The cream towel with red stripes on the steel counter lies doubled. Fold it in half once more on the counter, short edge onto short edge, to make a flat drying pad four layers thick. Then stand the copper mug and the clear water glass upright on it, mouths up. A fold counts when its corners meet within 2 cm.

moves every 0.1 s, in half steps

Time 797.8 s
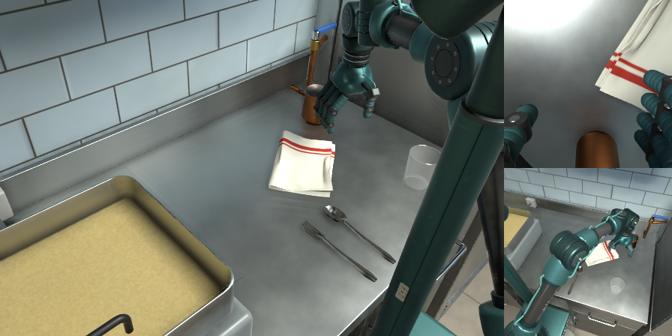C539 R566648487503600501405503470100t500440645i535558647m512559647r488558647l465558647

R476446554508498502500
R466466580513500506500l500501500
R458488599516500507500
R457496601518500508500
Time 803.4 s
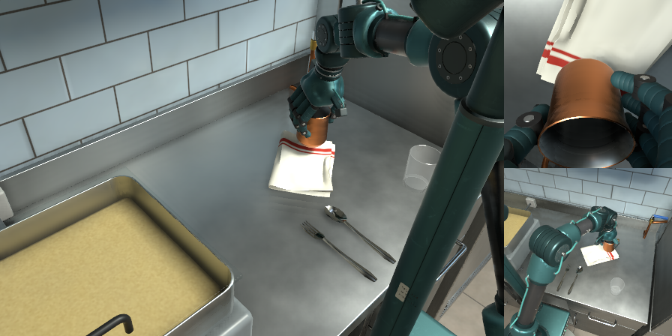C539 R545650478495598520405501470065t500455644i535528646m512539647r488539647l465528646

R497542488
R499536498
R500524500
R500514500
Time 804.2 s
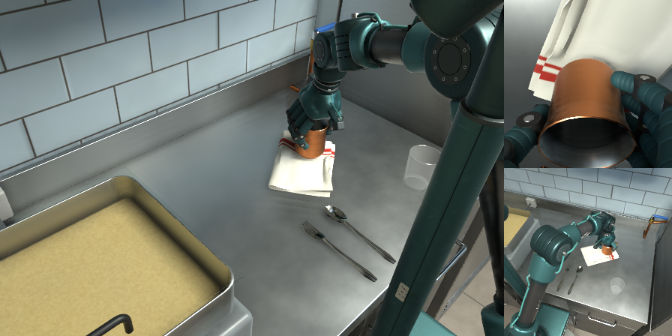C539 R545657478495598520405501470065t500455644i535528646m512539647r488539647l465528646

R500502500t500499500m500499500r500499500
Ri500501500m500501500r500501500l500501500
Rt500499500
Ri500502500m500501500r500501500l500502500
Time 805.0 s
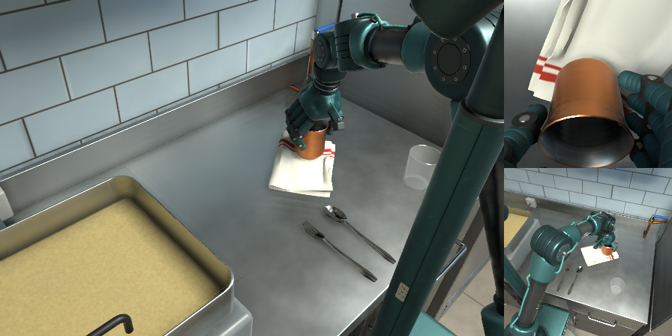C539 R545657478495598520405501470079t500449645i535538647m512547647r488546647l465538646

Rt500489499i500519500m500509499r500510499l500519500
Rt500494500l500513500
hold
Rt500501500m500501500
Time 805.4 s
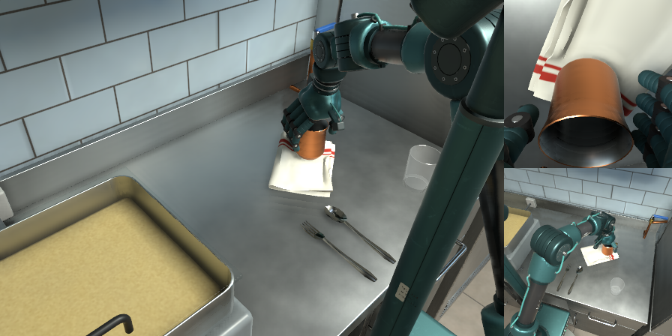C539 R545657478495598520405501470093t500442645i535553647m512554647r488554646l465553647

hold
R500492500t500501500i500502500m500501500r500501500l500502500
R500478500t500496500i500505500m500505500r500505500l500505500
R500454500i500505500l500505500
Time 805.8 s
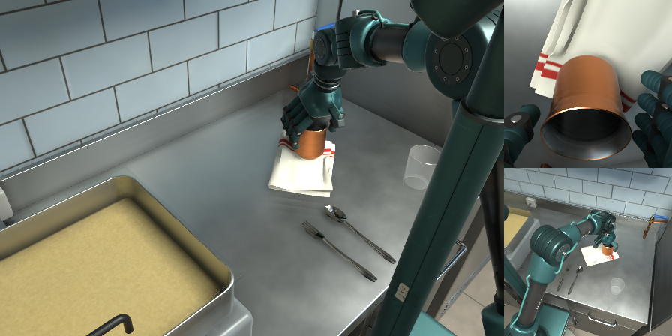C539 R545654478495598520405501470096t500442645i535556647m512556647r488557646l465557647

R500432500
R513424495500502500500
R538434485497508499500
R567458472493514500500
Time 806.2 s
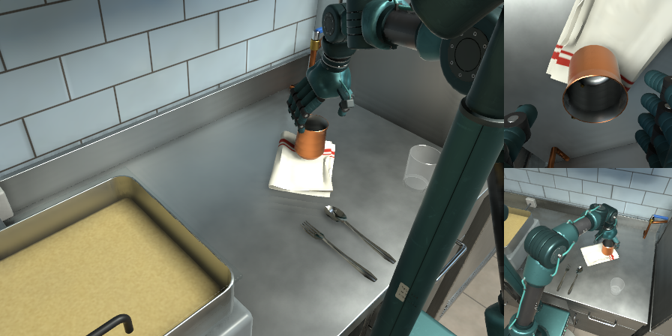C539 R549641476496598519404501473100t500440645i535559647m512559647r488559646l465559647

R592482463491520501500
R605498455488524500500
R610504454488524500500
R612506453488524500500
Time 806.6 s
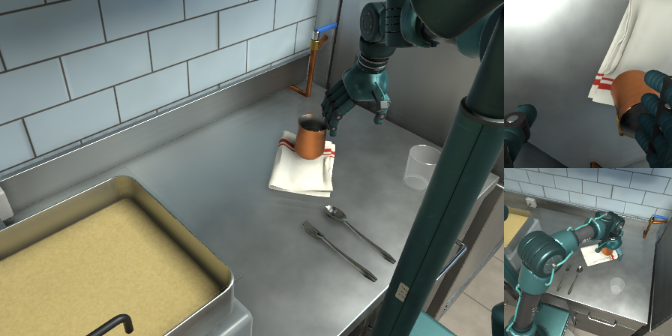C539 R569640467497599513401499488101t500440645i535559647m512559647r488559646l465559647

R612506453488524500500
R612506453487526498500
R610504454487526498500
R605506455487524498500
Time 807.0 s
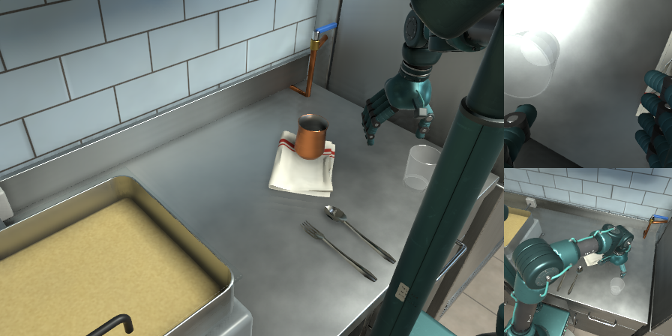C539 R591641458499600506400499505101t500440645i535559647m512559647r488559646l465559647

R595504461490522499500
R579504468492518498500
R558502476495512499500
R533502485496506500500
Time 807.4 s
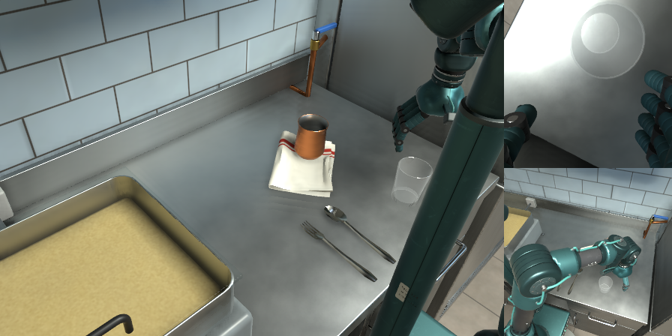C539 R604642453500600501401500515101t500440645i535559647m512559647r488559646l465559647

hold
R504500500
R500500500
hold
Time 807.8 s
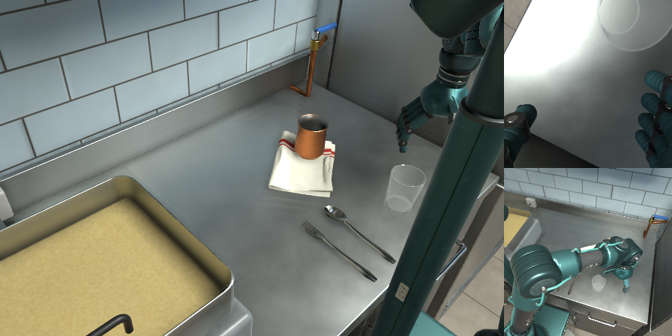C539 R606642452500600500401500516101t500440645i535559647m512559647r488559646l465559647

R499500498
R491500489
R480500474
R464500454
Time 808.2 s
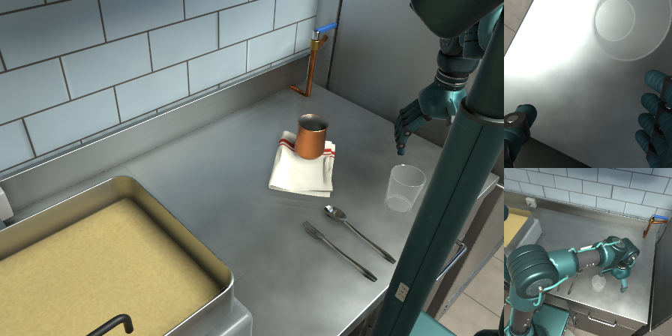C539 R603642449500600500401500516101t500440645i535559647m512559647r488559646l465559647

R452500438
R446498427
R447498429
R458500444
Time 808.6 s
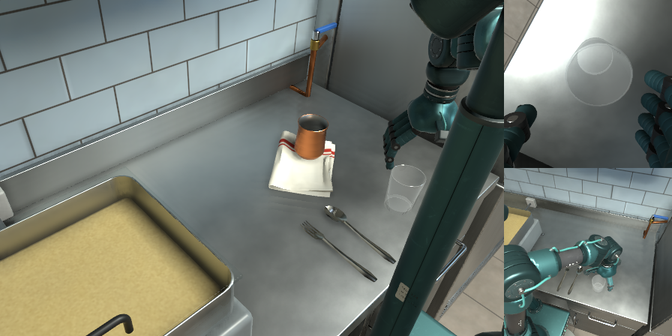C539 R593642436500600500401500516101t500440645i535559647m512559647r488559646l465559647

R470500460
R484500481
R493498492
hold
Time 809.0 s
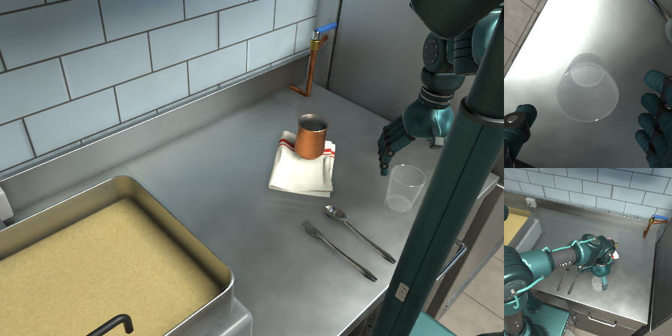C539 R590642432500600500401500516101t500440645i535559647m512559647r488559646l465559647

hold
hold
R500512500t500504500i500496500m500497500r500496500l500497500
R500526500t500508500i500493500m500493500r500492500l500494500
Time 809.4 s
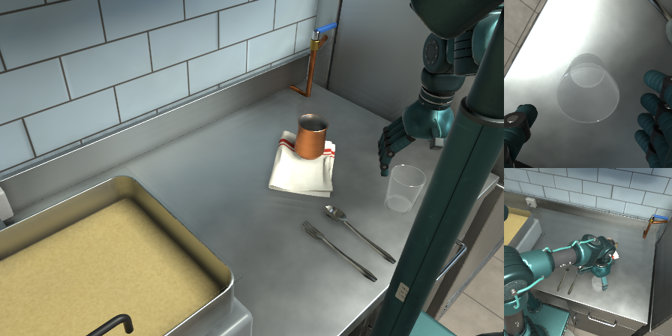C539 R591643432500600500401500516098t500441645i535557647m512557647r488557646l465557647

R499542498t500511500i500490500m500490500r500489500l500491500
R499548498t500510500i500489500m500489500r500489500l500489500
R500552500i500489500m500489500r500489500l500489500
R500554500t500505500i500488500m500488500r500488500l500489500
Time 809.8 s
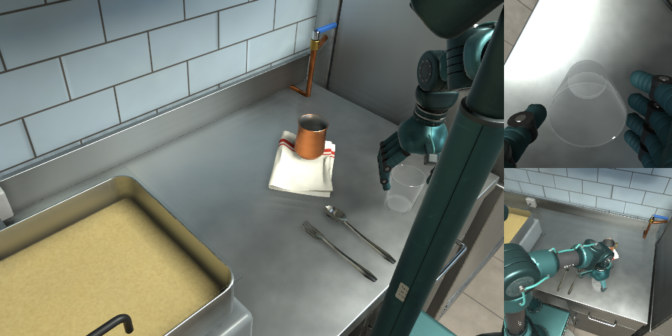C539 R590653432500600500401500516076t500450645i535544646m512544647r488544646l465545647

R500546500t500506500i500488500m500488500r500489500l500488500
R500536500t500507500i500495500m500495500r500495500l500495500
R500518500t500509500i500496500m500495500r500500501l500495500
Rt500500499i500499500m500499500r500499500l500499500
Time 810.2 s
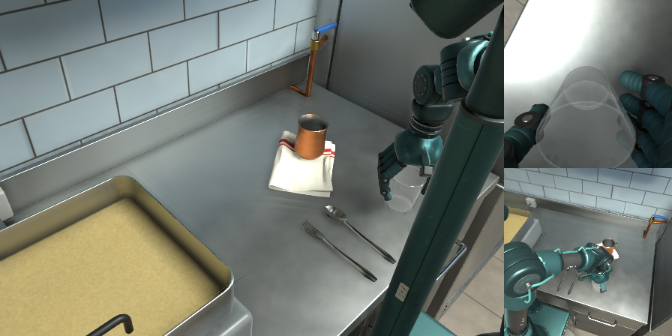C539 R590659432500600500401500516065t500454645i535536647m512537647r488538647l465537647

Rt500504500i500497500m500496500r500496500l500497500
Rt500510499i500495499m500493499r500493499l500496499
Rt500513499l500495499
Rt500515498i500493499m500490499r500491499l500493499
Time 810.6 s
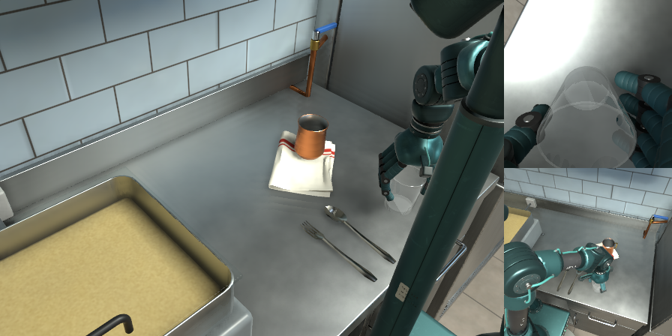C539 R590659432500600500401500516063t500455644i535532646m512537647r488537647l465533646

Rt500515499m500489499r500490499
Ri500495500m500488499r500489499l500495500
Rt500515499
hold
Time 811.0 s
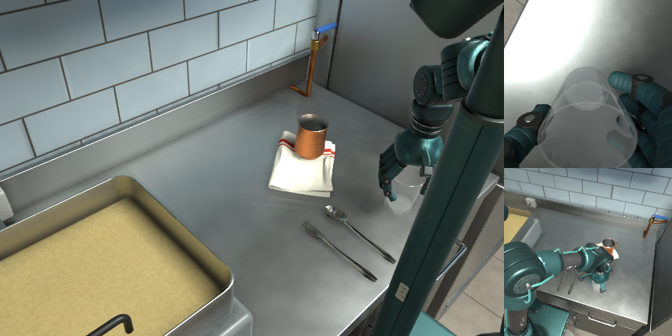C539 R590659432499600500401499516062t500457644i535526646m512537647r488537647l465527646

hold
hold
hold
hold
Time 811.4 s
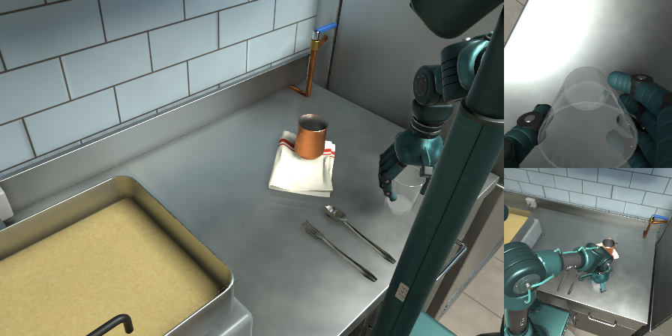C539 R590659432499600500401499516062t500457644i535526646m512537647r488537647l465527646

R500490500
R500478500
R500462500
R500454500
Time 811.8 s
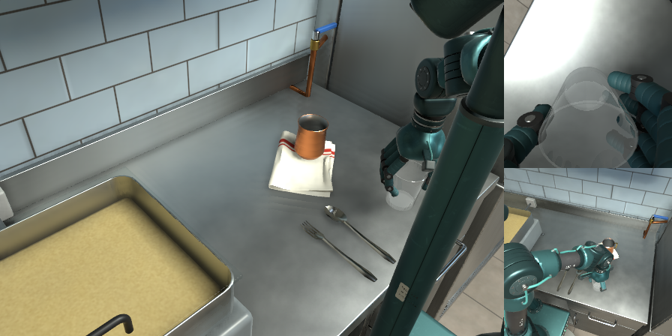C539 R590655432500600500401500516062t500457644i535526646m512537647r488537647l465527646

R500456500
R500466500
R500480500
hold
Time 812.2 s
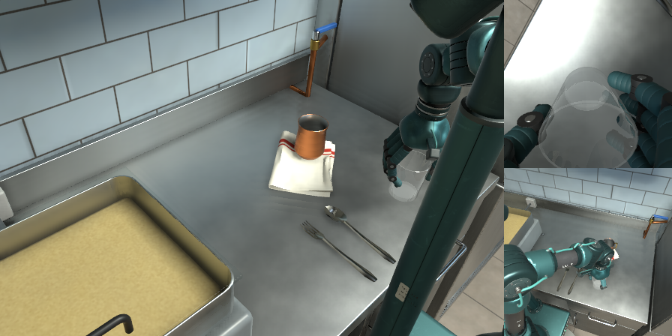C539 R590648432500600500401500516062t500457644i535526646m512537647r488537647l465527646

hold
hold
R485500506
R467498515
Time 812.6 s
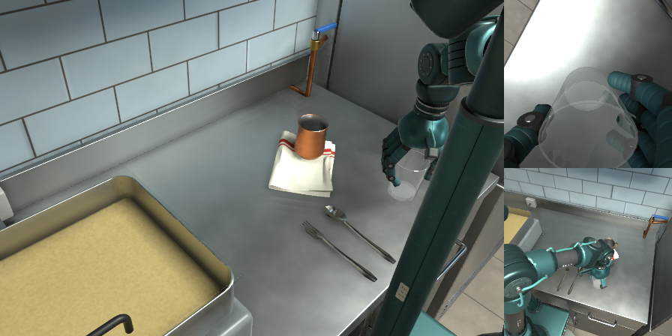C539 R589648432500600500401500516062t500457644i535526646m512537647r488537647l465527646

R440498528
R419496536
R399496545
R389496548
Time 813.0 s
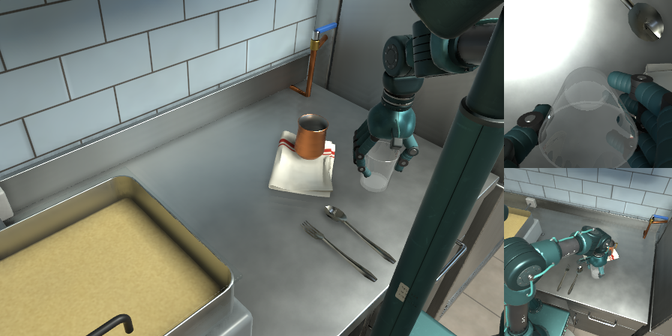C539 R573648439500600500401500516062t500457644i535526646m512537647r488537647l465527646

R386498550m500487498
R385496549
R388496549
R394500548
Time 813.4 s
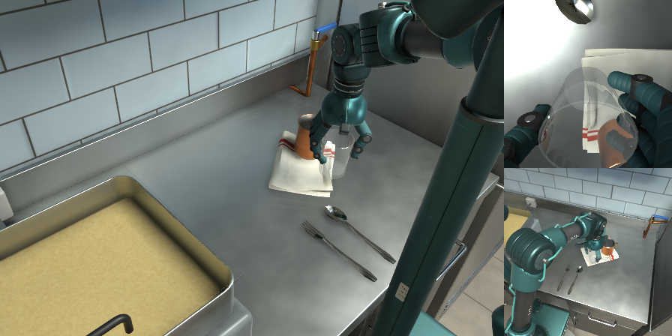C539 R553647448500600500401500516062t500457644i535526646m512537647r488537647l465527646

R416514538
R437526527
R467538515
R487542505
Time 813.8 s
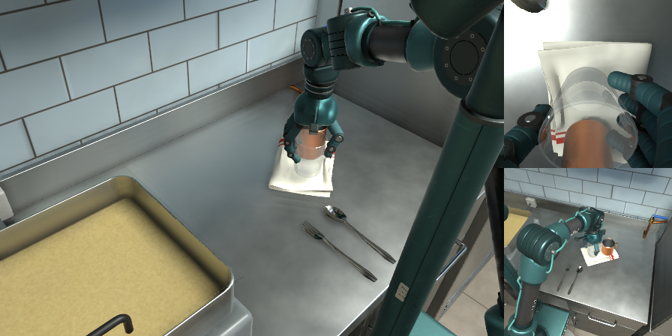C539 R540652454500600500401500516062t500457644i535526646m512537647r488537647l465527646

R498536501
R500526500
R500514500
hold
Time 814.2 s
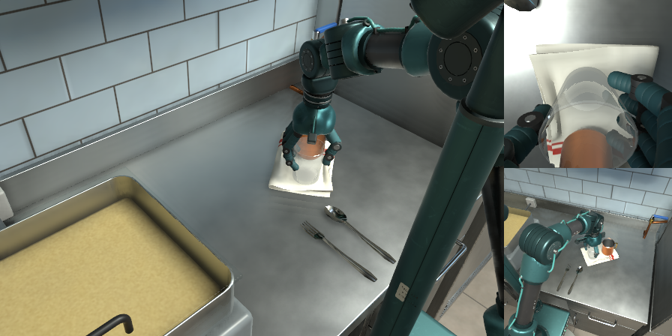C539 R540658454500600500401500516062t500457644i535526646m512537647r488537647l465527646

hold
hold
R500502500t500507500m500493499r500494500
Rt500499500m500499500r500499500
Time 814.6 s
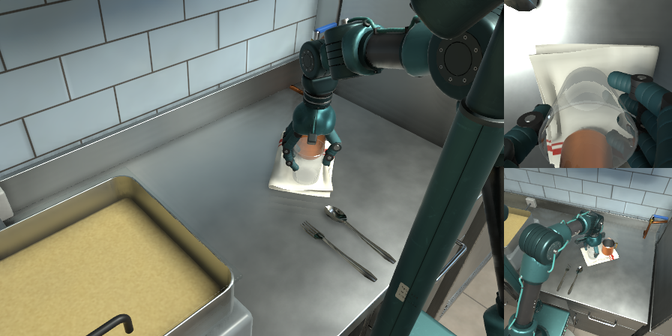C539 R540658454500600500401500516062t500456644i535526646m512537647r488537647l465527646

R500502500i500501500m500501500r500501500l500501500
hold
Rt500499500i500502500m500501500r500501500l500502500
Ri500502500m500501500r500501500l500502500
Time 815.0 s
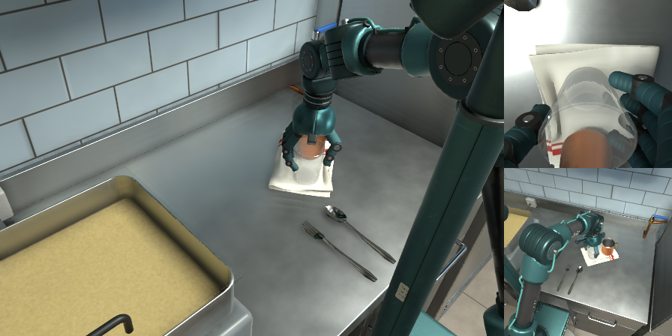C539 R540658454500600500401500516065t500455644i535527646m512538647r488539647l465528646

Rt500495500i500506500m500505500r500505500l500506500
Rt500491500i500513501m500508500r500508500l500513501
Rt500489500i500519501m500510500r500510500l500519501
R500498500t500488500i500521501m500511500r500511500l500520501
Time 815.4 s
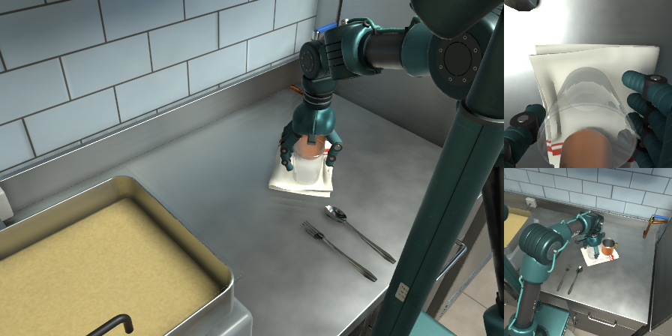C539 R540658454500600500401500516082t500447645i535542647m512547647r488547647l465543647

R500484500t500489500i500517500m500511500r500510500l500516500
R500466500t500493499m500507499r500507499
R498438501t500497499l500505499
R495420503t500500499
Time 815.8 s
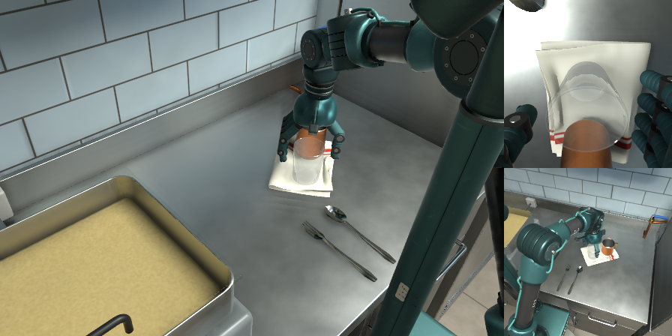C539 R540650454500600500401500516097t500440644i535555647m512555647r488555647l465555647

R477410500t500501500i500501500
R453420495t500501500i500501500
R424434489
R406448486
